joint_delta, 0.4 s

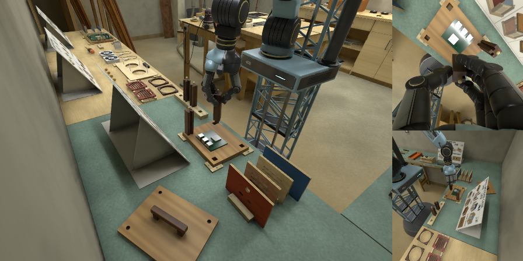R joints -20 15 0 127 -3 38 69, 523 165 185, 2 -2 -100, 68 -73 3, 20, tips 0 -22 175, 30 4 176, 0 22 179, -30 4 176. Torso joints 546. Base. Camera 949 692 554, -42 -67 -62, -85 52 2

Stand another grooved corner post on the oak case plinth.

R443532473454509517687485t500507497i500500500m500490497r500501500 B500500500
